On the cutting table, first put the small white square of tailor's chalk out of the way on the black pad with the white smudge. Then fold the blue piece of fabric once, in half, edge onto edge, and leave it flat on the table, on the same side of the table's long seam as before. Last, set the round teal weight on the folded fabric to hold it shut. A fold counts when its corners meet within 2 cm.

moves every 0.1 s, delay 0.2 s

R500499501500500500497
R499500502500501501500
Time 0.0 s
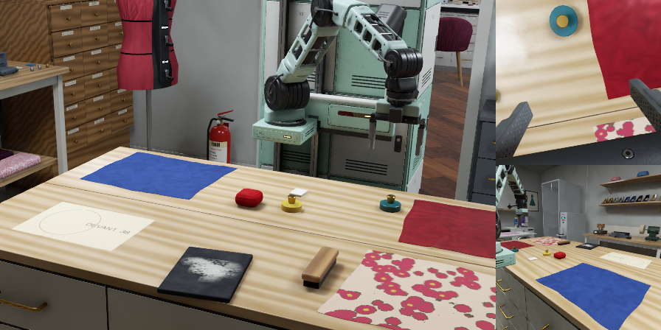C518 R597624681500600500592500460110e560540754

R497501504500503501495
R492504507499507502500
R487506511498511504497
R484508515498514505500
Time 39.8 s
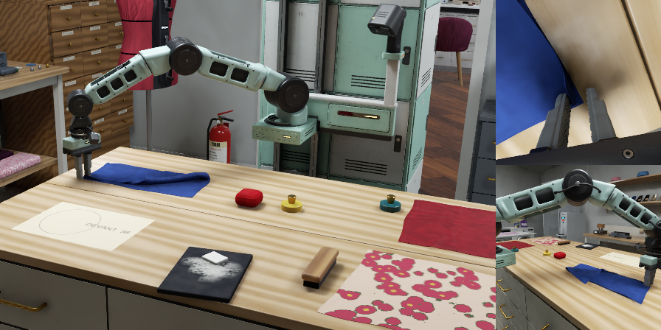C518 R375672751500600500438500421020e451580775

R500503499
R501500499
R501492499
R501484499499500500503
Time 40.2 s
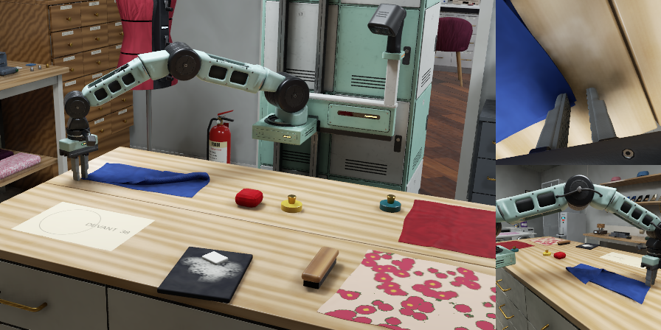C518 R373673749500600500438500422020e449584774

R501480499
R504482501500502500508
R510479503500506500500e508478504
R517476505500509500500e513469504
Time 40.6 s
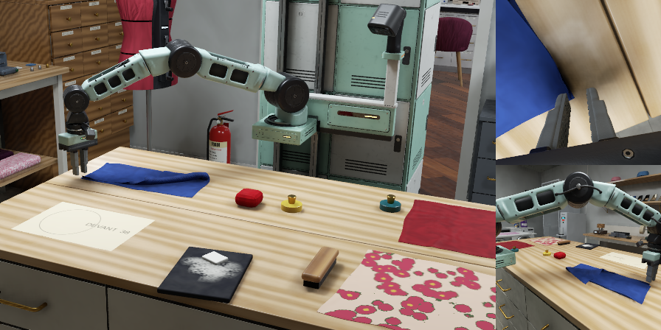C518 R373668749500600500438500422020e450582774

R525478507500514500500e518463502
R531484508500517500500
R534490510500519500500
R534494510500519500500
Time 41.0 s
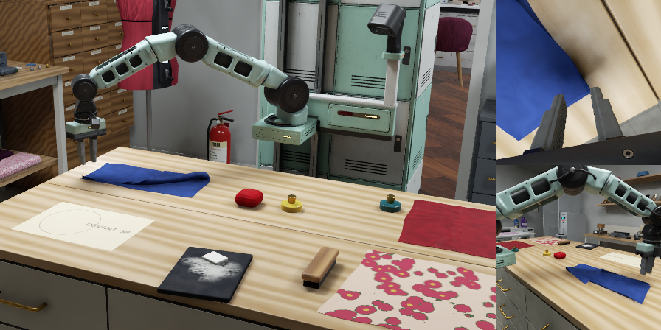C518 R381660751500600500426500433028e455570776

R534498510500520500500
R534498509500519500500
R535498510500519500500
R534498510500519500500
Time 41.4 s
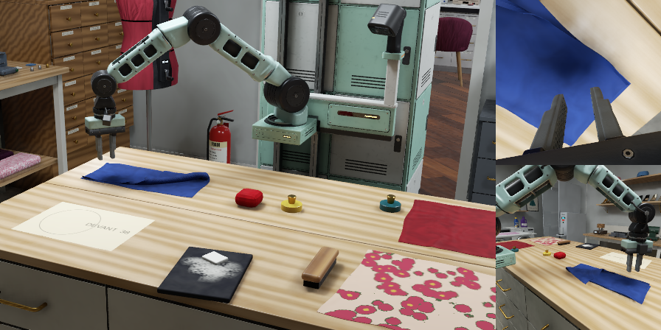C518 R394658755499600500410499456028e464557775

R534499510500520499500
R534499510500519499500
R534498509500519500500
R534498509500519500500
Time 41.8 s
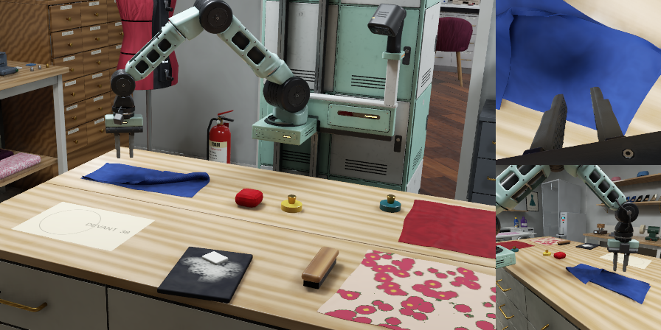C518 R408658760500600499402500482028e473548775

R534499509500519500500
R534501510501519500500
R534505510501519500500
R534509509500519499500
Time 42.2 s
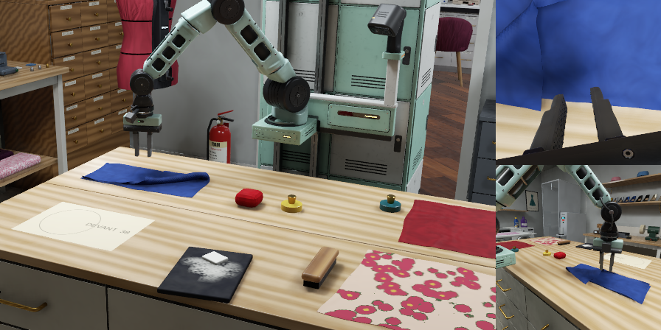C518 R422658764499600499401499510028e482541775

R531514509500518499500
R528516508500516500500
R521514506500511500500
R514508504500507500500
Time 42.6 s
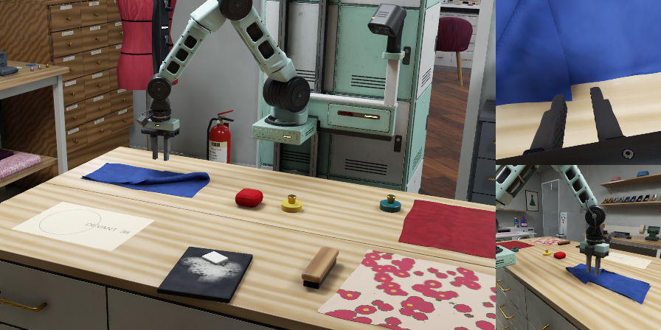C518 R434663768500600500407500536028e487537774

R507503502
R503500501500501500500
hold
hold
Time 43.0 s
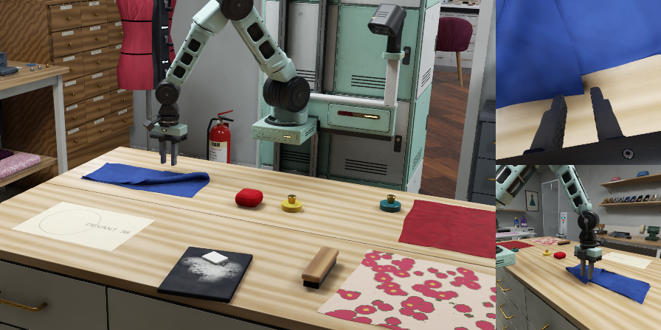C518 R439666770500600500410500544028e488537774

R501505500500501500500
R501511501
R500515501500501500500
R500515501500501500500
R501511500
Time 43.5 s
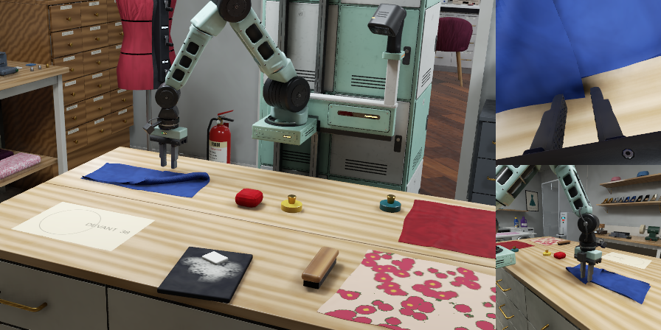C518 R439669770500600500411500545028e486539773

R501506500
hold
hold
R501502500500500500472
hold
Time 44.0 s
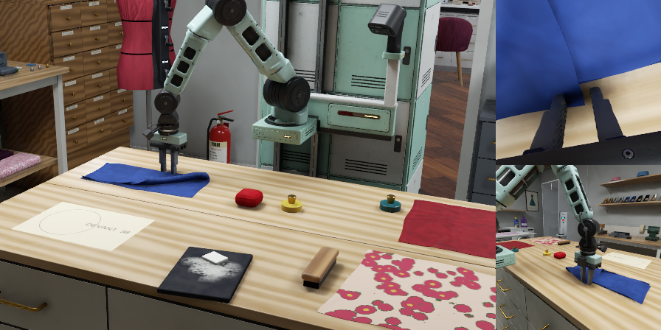C518 R439673770500600500411500546028e483541772

hold
hold
hold
hold
R501499501
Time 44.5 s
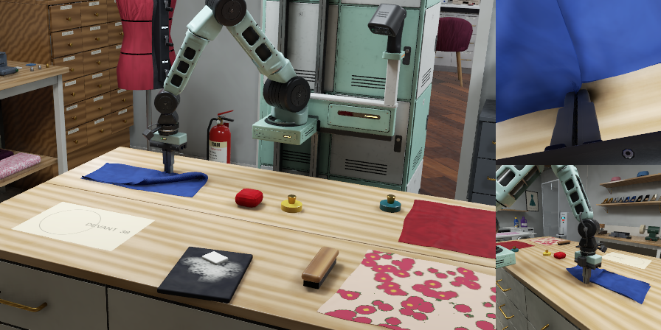C518 R439673769501600500411501546002e483542772

R501495499
R502487496e509493502
R504479492
R505477490
R504482492
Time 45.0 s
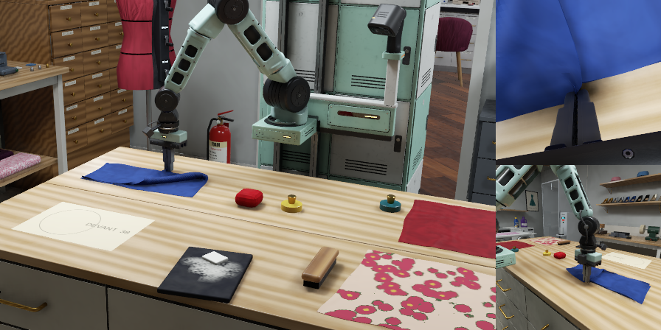C518 R439670768500600500411500546002e485540772

R503490495
R502496498
hold
hold
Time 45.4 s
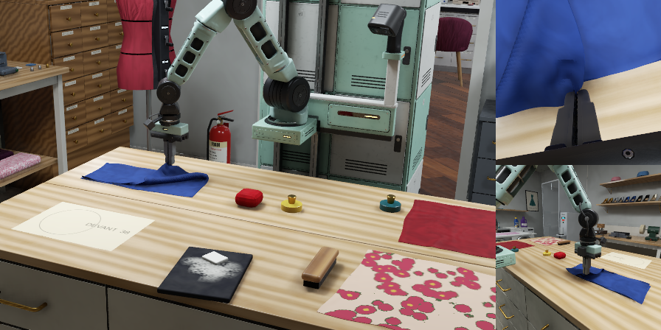C518 R441664765500600500411500546002e490537772

R501497500500503501500
R502495498500506501500
R504490495500511500500
R505485492500515500500
R507480487500518501500
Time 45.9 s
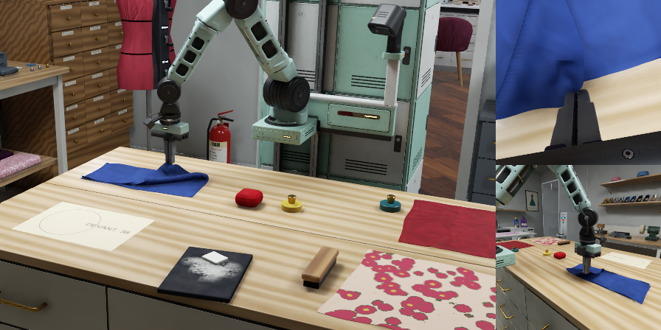C518 R441663765500600500413500550002e492536772

R509477482500519500500
R510476478500520500500
R511478477501520500500
R511481476500519500500
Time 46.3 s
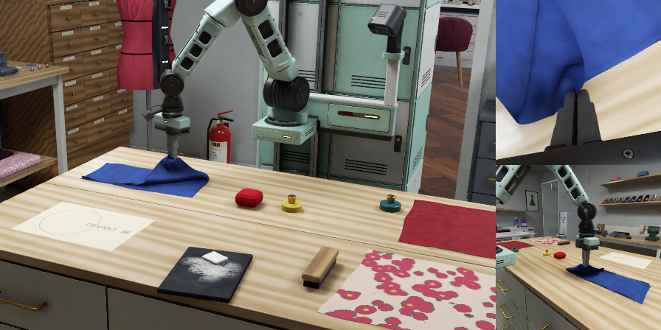C518 R443656760500600500428500569002e500533770

R511486476500519500500
R511491477500520500500e519504482
R511495476500520500500e521509473
R511500476500519500500e524515464
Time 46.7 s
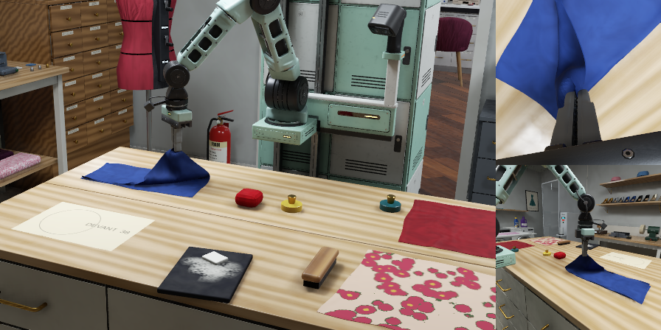C518 R448648750500600500449500586002e508532767

R511504477500519500500e529525452
R511509476500520500500e535538441
R510512477500519500500e537551437
R508513481500516500500e533556444
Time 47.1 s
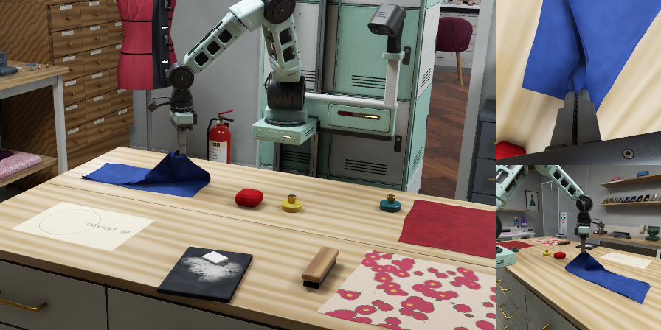C518 R452648740500600500476500597002e519538753

R507513484500513500500e529559452
R506513487500511500500e526569455
R505513489500510500500e524584456
R505512490500509500500e519594463
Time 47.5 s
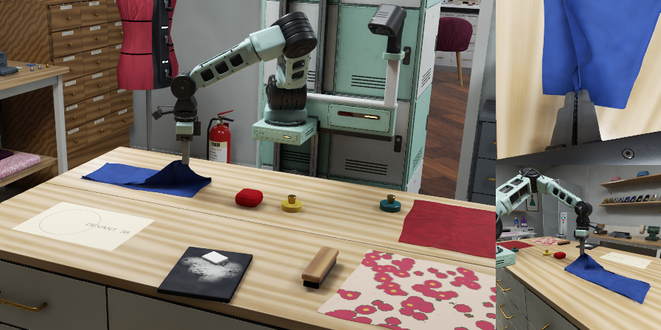C518 R456653732500600501500499600002e534560730

R504509493500506500500e511593474
R503507496499504500500e503581485
R502504499e497550494
hold
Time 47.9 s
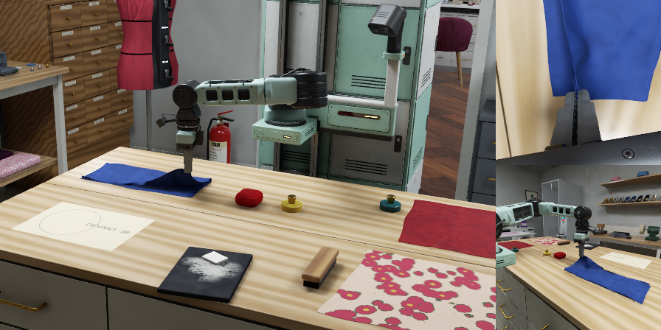C518 R458658727499600501512499599002e543597715

hold
hold
hold
hold
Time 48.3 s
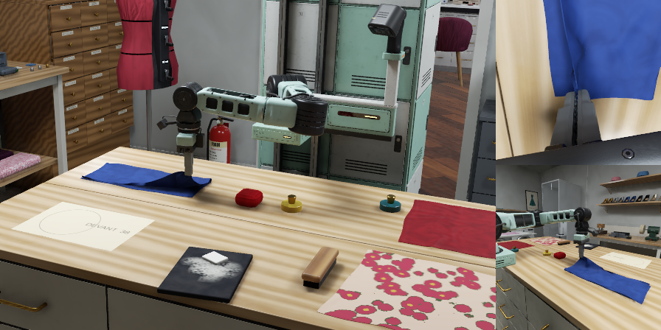C518 R458659726500600500513500599002e542609714

hold
hold
R500499502
hold
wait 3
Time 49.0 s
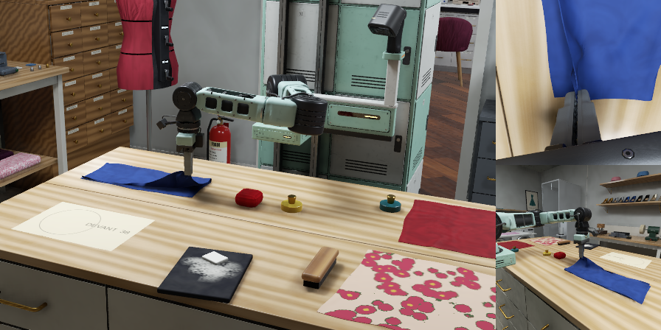C518 R458659727500600500513500599002e542609714

R502503498500498500500
R503507495500496500500
R505514490500493500500
R506519488500491500500e508514500
R506521488500492500500
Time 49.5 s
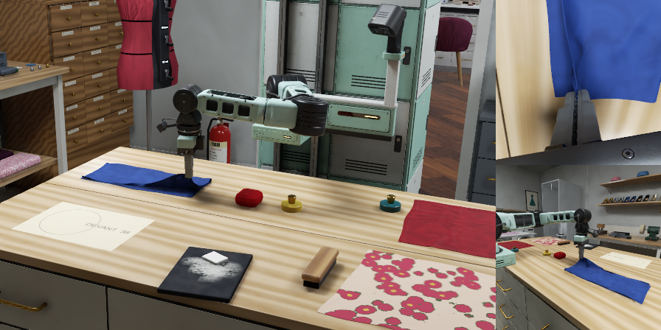C518 R459662725500600500510500600002e543610714

R504520491500494500500
R503514493
R502508497
hold
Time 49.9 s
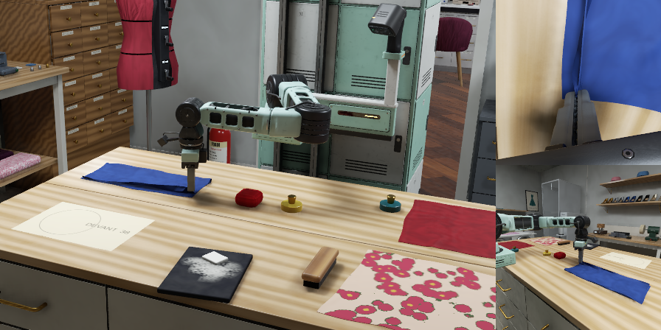C518 R461670720500600501499499600002e545615714

R501500501
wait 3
R501500500500499500518
hold
hold
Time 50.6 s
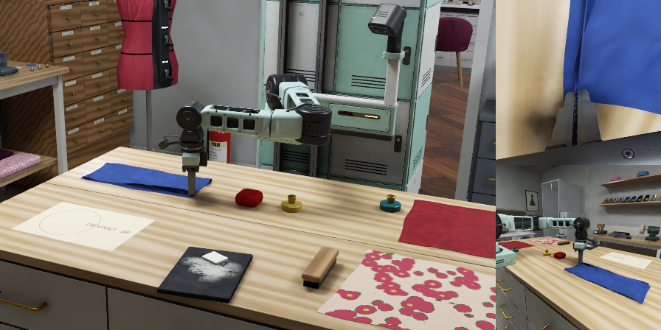C518 R461672720500600501499499600002e546616714

R500499501
hold
hold
R501499499
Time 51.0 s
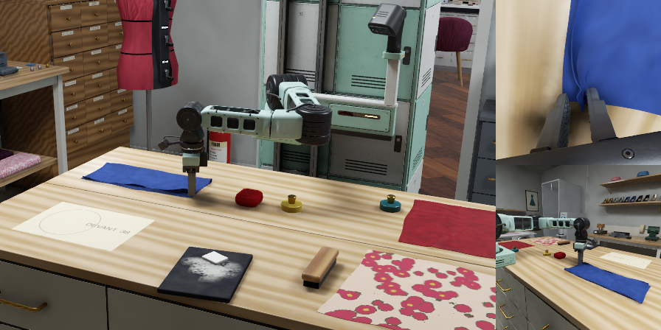C518 R461672720500600501498499600020e546616714

R500499494499498500500
R498500490499495500500e498504500
R497500488499495500500
R498501488500496500500
